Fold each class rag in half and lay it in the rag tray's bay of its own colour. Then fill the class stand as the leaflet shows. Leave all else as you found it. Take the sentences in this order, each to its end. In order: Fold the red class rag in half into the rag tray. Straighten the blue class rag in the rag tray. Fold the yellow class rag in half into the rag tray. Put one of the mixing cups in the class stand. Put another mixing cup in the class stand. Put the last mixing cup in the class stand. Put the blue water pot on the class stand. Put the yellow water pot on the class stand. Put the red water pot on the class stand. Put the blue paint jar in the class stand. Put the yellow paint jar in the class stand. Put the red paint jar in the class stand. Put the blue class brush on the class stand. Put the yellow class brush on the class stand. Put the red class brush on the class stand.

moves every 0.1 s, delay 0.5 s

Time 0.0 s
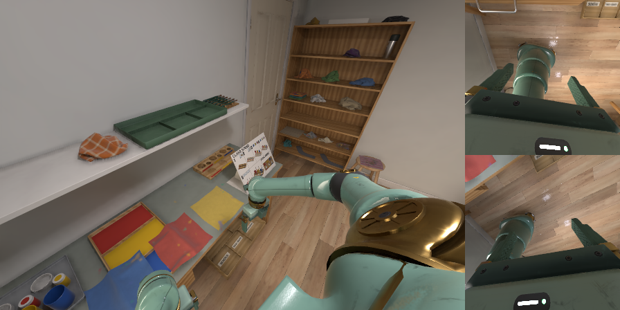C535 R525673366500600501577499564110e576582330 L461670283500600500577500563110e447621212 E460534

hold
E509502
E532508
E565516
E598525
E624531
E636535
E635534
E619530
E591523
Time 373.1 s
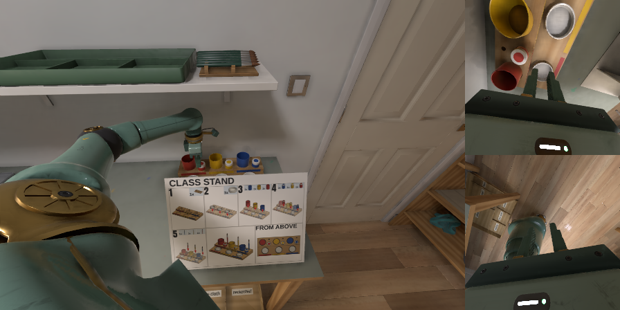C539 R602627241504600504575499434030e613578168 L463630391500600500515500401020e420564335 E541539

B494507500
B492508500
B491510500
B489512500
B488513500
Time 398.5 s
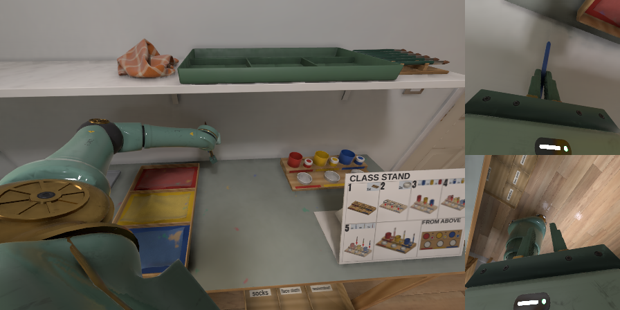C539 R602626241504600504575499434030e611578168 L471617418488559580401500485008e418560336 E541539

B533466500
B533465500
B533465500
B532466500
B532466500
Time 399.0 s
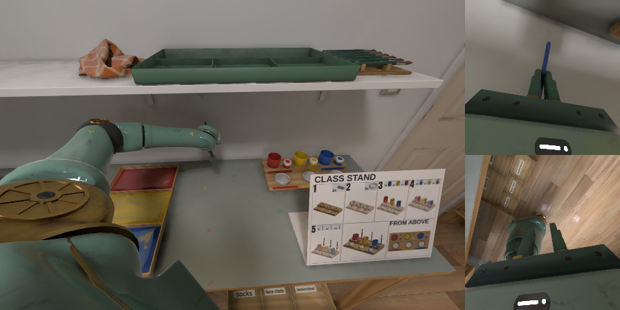C539 R602626241504600504575499434030e611578168 L471617418488559580401500485008e418560336 E541539

B532466500
B532467501
B532467500
B531467500
B531467500
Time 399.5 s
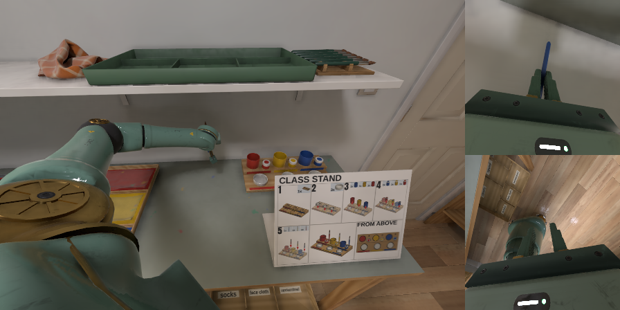C539 R602626241504600504575499434030e611578168 L471617418488559580401500485008e418560336 E541539

B531468500
B530469500
B529469500
B529469500
B529470500
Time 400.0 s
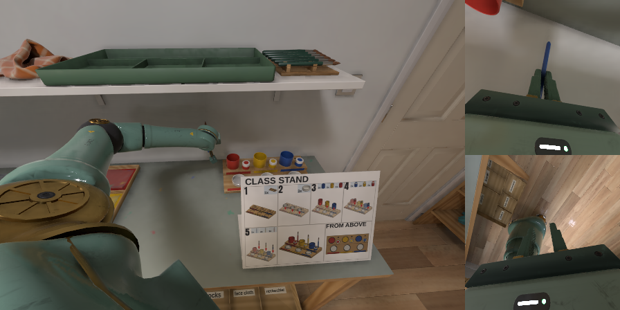C539 R602626241504600504575499434030e613578168 L471617418488559580401500485008e421560336 E541539

B528470500
B528471500
B527472500
B526472500
B526472500
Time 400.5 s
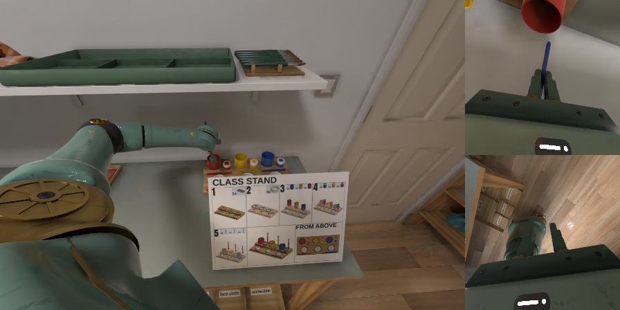C539 R602626241504600504575499434030e611578168 L471617418488559580401500485008e418560336 E541539

B526473500
B525474500
B524475500
B523476500
B522477500
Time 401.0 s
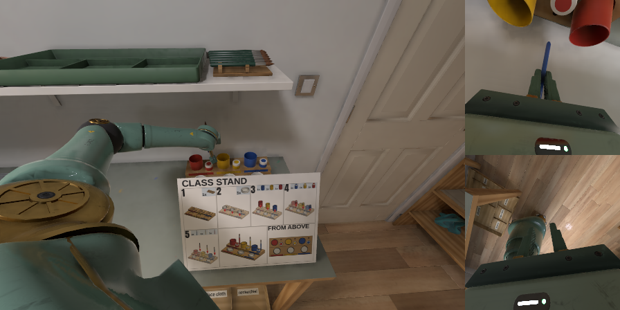C539 R602626241504600504575499434030e611578168 L471617418488559580401500485008e419560336 E541539

B522477501
B521478501
B520479500
B519480500
B519480500
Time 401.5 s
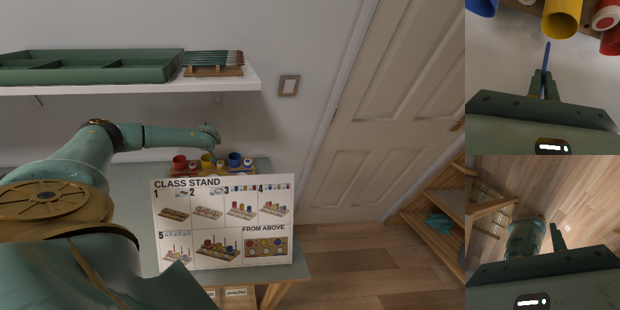C539 R602626241504600504575499434030e613578168 L471617418488559580401500485008e421560336 E541539

B518481500
B517482500
B516483500
B515484500
B514486500
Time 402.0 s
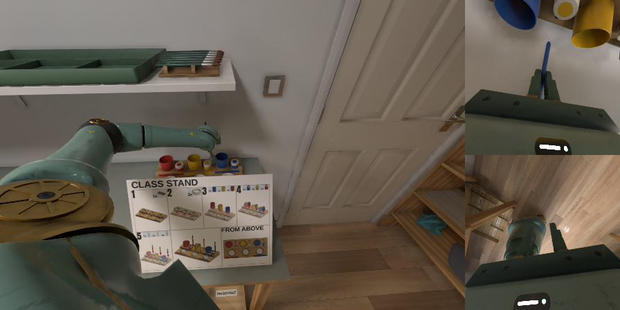C539 R602626241504600504575499434030e614578168 L471617418488559580401500485008e421560336 E541539

B513486500
B513487500
B512488500
B510489500
B509490500
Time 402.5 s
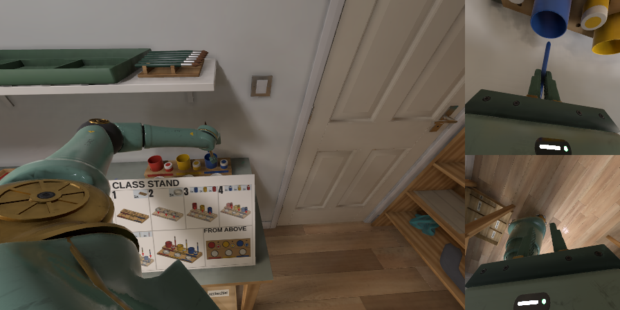C539 R602626241504600504575499434030e612578168 L471617418488559580401500485008e419560336 E541539

B509491500
B508492500
B507493500
B506494500
B504495500
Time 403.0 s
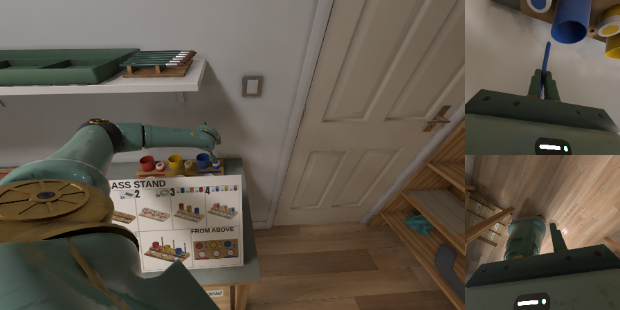C539 R602626241504600504575499434030e613578168 L471617418488559580401500485008e420560336 E541539

B503496500
B503497500
hold
hold
hold
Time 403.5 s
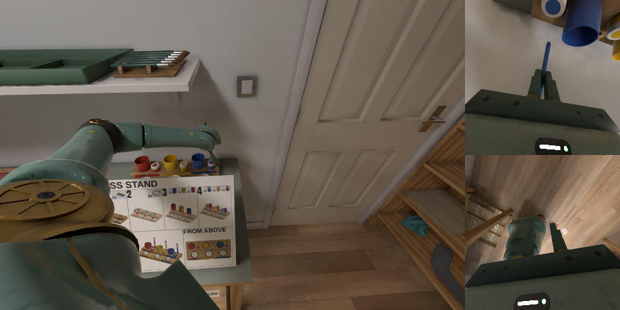C539 R602626241504600504575499434030e613578168 L471617418488559580401500485008e420560336 E541539

L501512505
L503524510
L502524509
L500516504
L499511500
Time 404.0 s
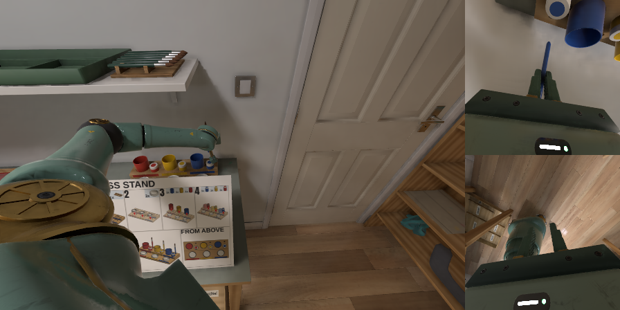C539 R602626241504600504575499434030e613578168 L471617418488559580401500485008e421560336 E541539

L499510499
L500508500
L500505500
hold
hold
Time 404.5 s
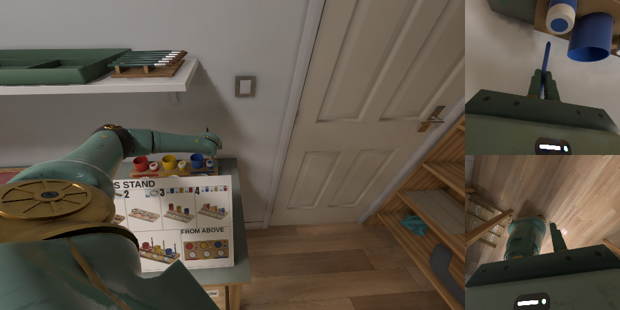C539 R602626241504600504575499434030e613578168 L472626422488559580401500485008e425564337 E541539

hold
L500502500
L500504500
L500506500
L500507500
L500507500
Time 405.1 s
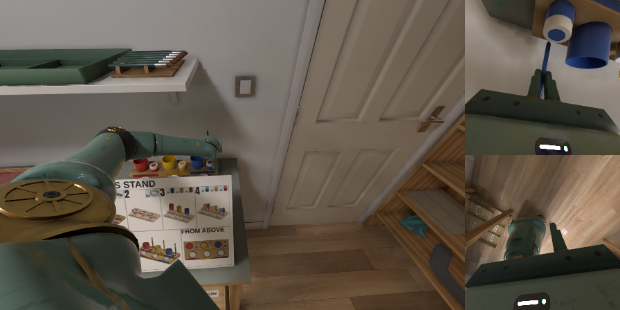C539 R602626241504600504575499434030e613578168 L471630422488559580401500485008e426566337 E541539

L500506499
L500505499
L500504500
L500503500
hold
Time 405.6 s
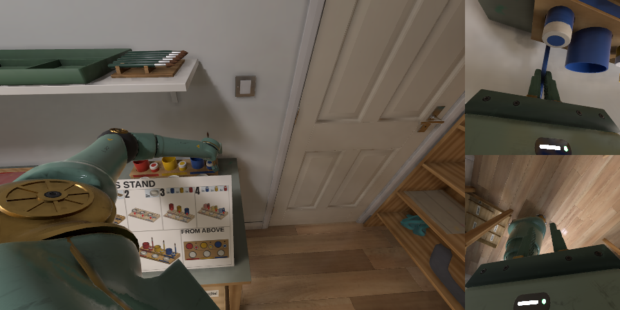C539 R602626241504600504575499434030e613578168 L471633422488559580401500485008e428568337 E541539

hold
L499500499
hold
hold
L500502500
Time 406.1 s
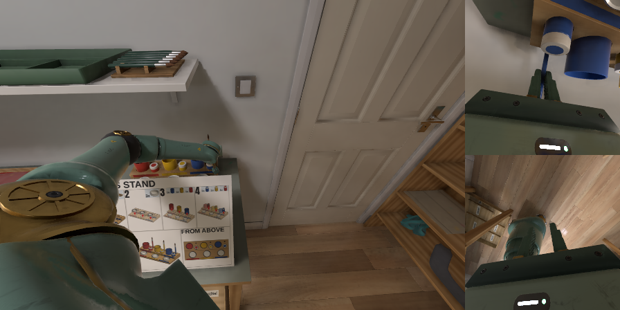C539 R602626241504600504575499434030e613578168 L472635422488559580401500485008e429569337 E541539

L500504500
L500506500
L500508500
L500510500
L500509499
L500507499
L500505500
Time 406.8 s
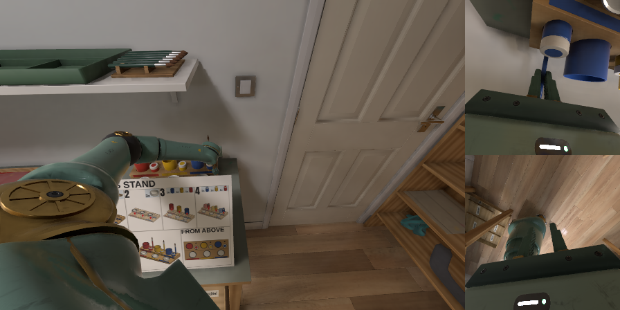C539 R602626241504600504575499434030e613578168 L471636422488559580401500485008e429569337 E541539

hold
hold
hold
L500501499499500500515
L500500499500500500510
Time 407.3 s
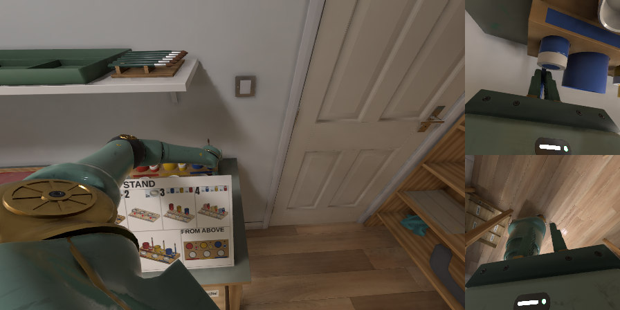C539 R602626241504600504575499434030e613578168 L471641422488559580401500485008e431572337 E541539

hold
hold
hold
L500498500
L500495496
L501492491
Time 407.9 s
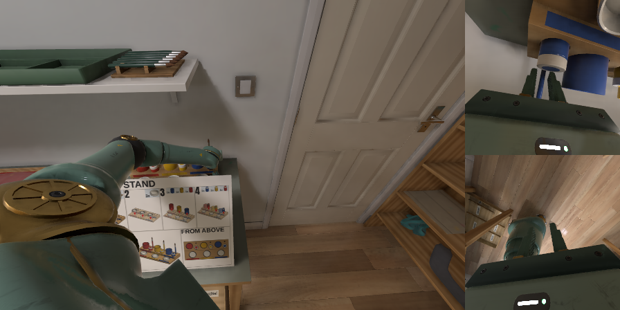C539 R602626241504600504575499434030e613578168 L471641422488558580401499485018e431572337 E541539

L501488486
L502484483
L501480482
L500476483499500500505
L500477486
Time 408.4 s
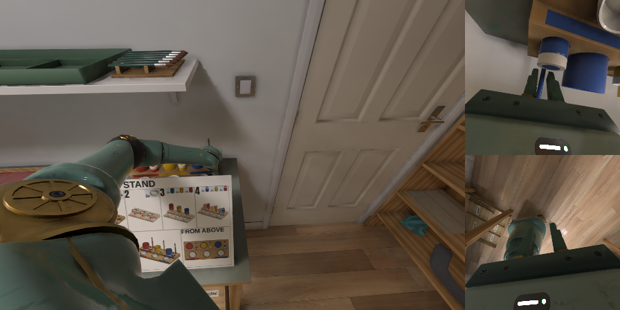C539 R602626241504600504575499434030e613578168 L472640421488559580401500485018e430571337 E541539

L499481489500500500497
L499489494
L500496498
hold
hold
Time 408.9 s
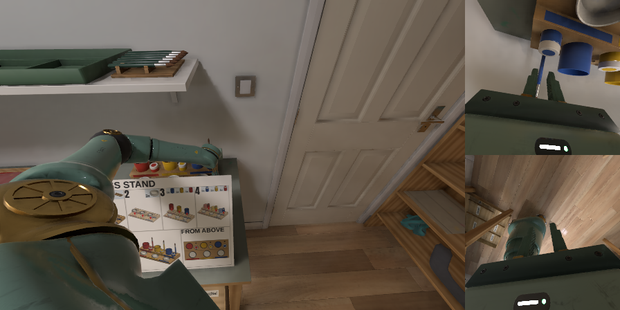C539 R602626241504600504575499434030e613578168 L472631412488559580401500486023e423566336 E541539

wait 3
B498502500
B495505500
B493507500
B491509500
B489511500
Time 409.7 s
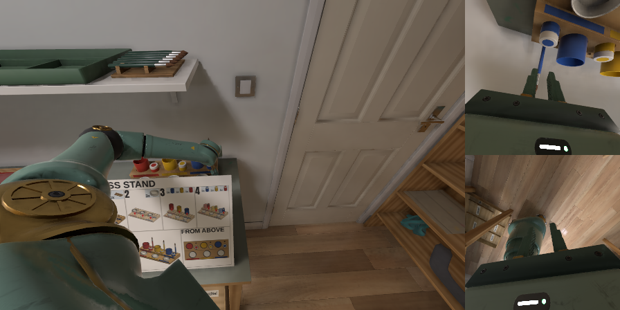C539 R602626241504600504575499434030e613578168 L472626409488559580401500486020e420564335 E541539

B487513500
B484516500
B482518500
B480520500
B478522500
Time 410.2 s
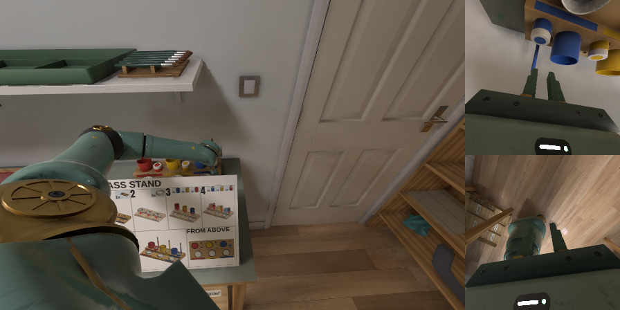C539 R602626241504600504575499434030e614578168 L472626409488559580401500486020e421564335 E541539

B476524500
B474526500
B472528500
B471529500
B470530500
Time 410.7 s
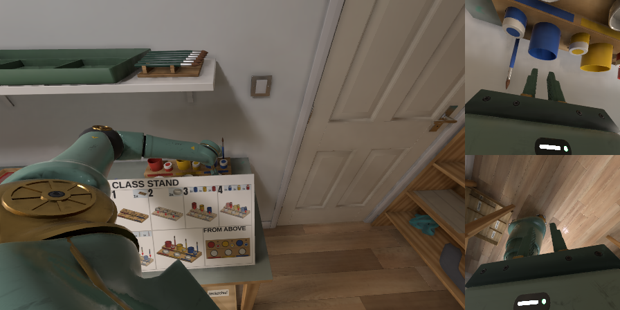C539 R602626241504600504575499434030e615578169 L472626409488559580401500486020e422564335 E541539

B468532500
B467533500
B466534500
B465536499
B464536499
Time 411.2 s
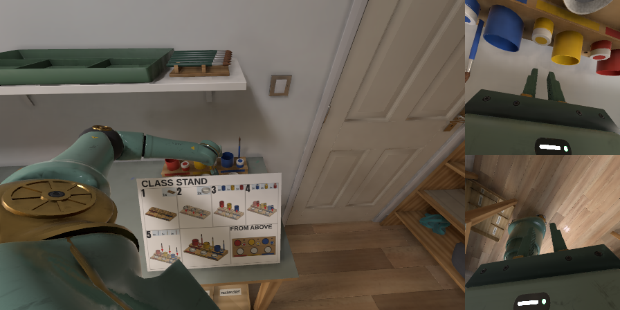C539 R602626241504600504575499434030e616578169 L472626409488559580401500486020e422564335 E541539

B464536500
B463537500
B462538500
B462538500
B462538500
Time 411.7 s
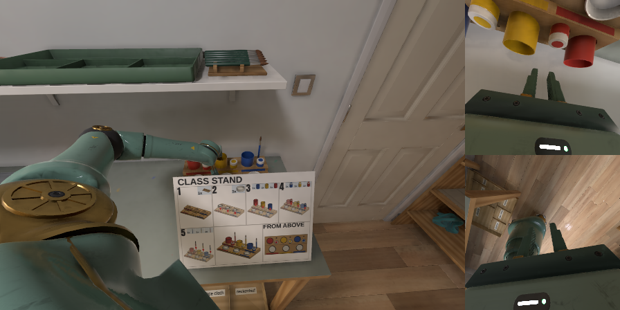C539 R602626241504600504575499434030e616578169 L472626409488559580401500486020e423564335 E541539

B462538500
B463538500
B463537500
B463537500
B464536500
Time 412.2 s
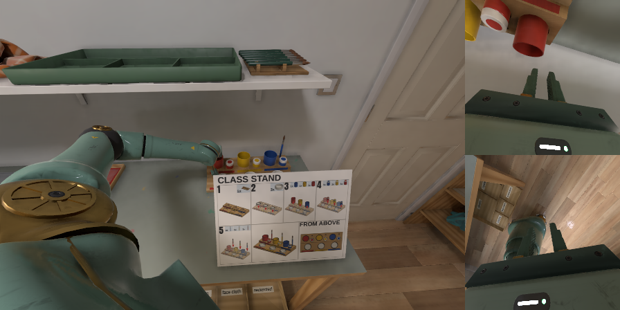C539 R602626241504600504575499434030e613578168 L472626409488559580401500486020e420564335 E541539

B465535500
B466534500
B467534500
B468533500
B469531500
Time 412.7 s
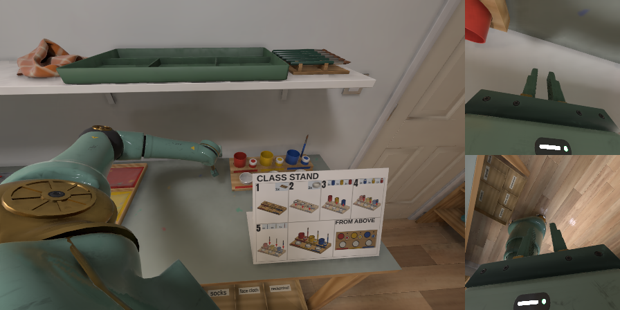C539 R602626241504600504575499434030e616578169 L472626409488559580401500486020e423564335 E541539

B470529500
B472527500
B474526500
B476525500
B478523500
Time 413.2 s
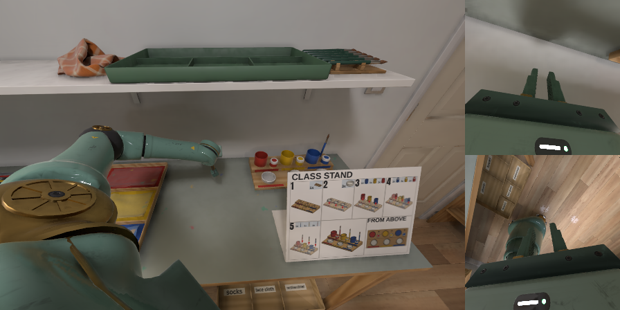C539 R602626241504600504575499434030e616578169 L472626409488559580401500486020e423564335 E541539

B480520500
B481518500
B483517500
B486514500
B488512500
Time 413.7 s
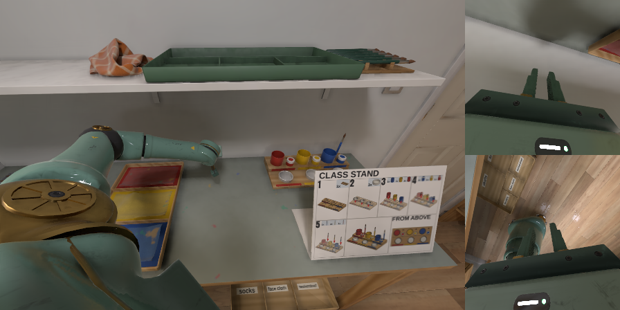C539 R602626241504600504575499434030e615578168 L472626409488559580401500486020e422564335 E541539

B490510500
B493507499
B495505500
hold
B499501500
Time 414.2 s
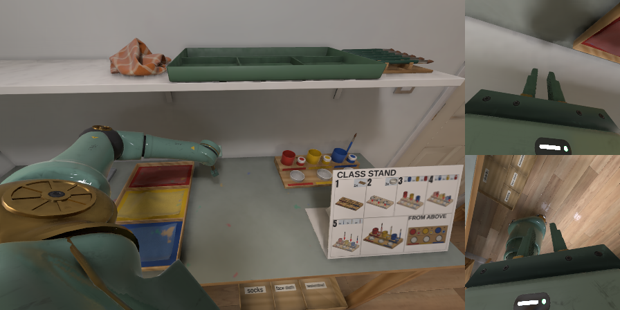C539 R602626241504600504575499434030e615578168 L472626409488559580401500486020e421564335 E541539

B498503500
B496505500
B493508500
B491511500
B489513500
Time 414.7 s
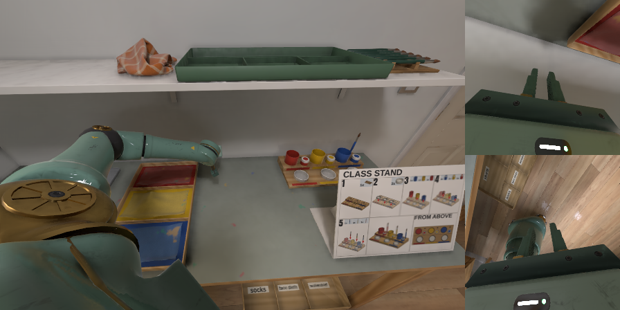C539 R602626241504600504575499434030e614578168 L472626409488559580401500486020e420564335 E541539

B487515500
B485518500
B482521500
B480523500
B479525500
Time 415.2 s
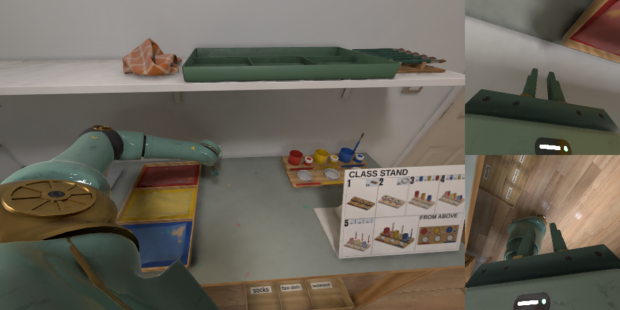C539 R602626241504600504575499434030e614578169 L472626409488559580401500486020e421564335 E541539

B477528500
B475530500
B474531500
B472532500
B471534500
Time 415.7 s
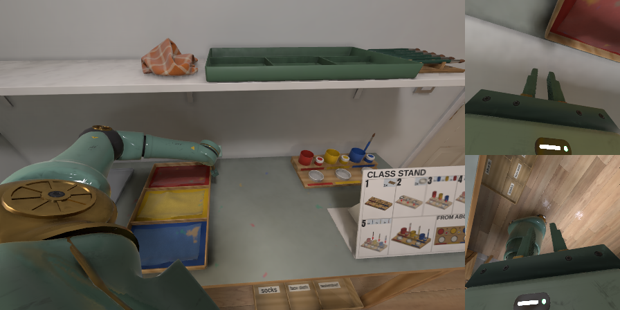C539 R602626241504600504575499434030e615578168 L472626409488559580401500486020e422564335 E541539

B470536500
B469537500
B468538500
B467539500
B467539500
